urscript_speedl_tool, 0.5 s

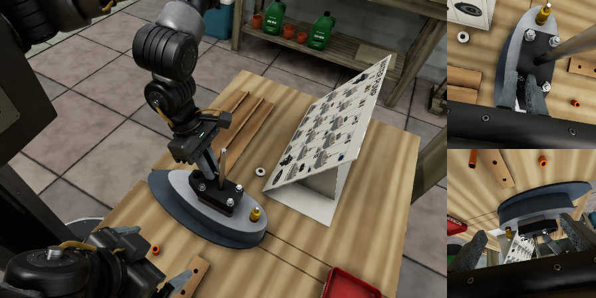R -85 476 157, 35 81 47, -80 0 60, 110. L 0 523 362, 38 90 -22, -50 0 -87, 14. Base. Camera 1468, 4 77 63, 100 -5 0

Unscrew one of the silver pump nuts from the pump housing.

speedl(in_tool([0.000, 0.000, 0.000, 0.00, 0.00, 0.00]), a=5) # right
rq_move(0) # right
speedl(in_tool([0.000, 0.001, 0.000, 0.18, -0.01, -0.34]), a=5) # left
rq_move(255) # left
set_base([0.000, 0.000, 0.000])
